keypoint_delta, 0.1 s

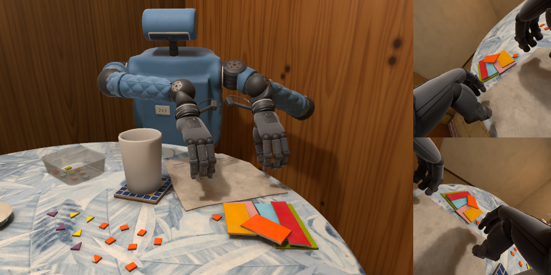R -10 309 644, 4 99 -15, 30 -16 -94, 38, tips 17 19 124, 26 74 125, 6 74 125, -15 74 121. L 157 314 701, 1 100 -7, -22 8 97, 38, tips 17 -20 124, 26 -74 125, 6 -74 124, -15 -74 121. Camera 1140, 0 33 94, 100 0 0

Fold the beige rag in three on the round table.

R489489480492497530490511528t500500500i500500500m500501500r500500500 L495488493493497516501503509t500501500i500499499m500499500r500500500
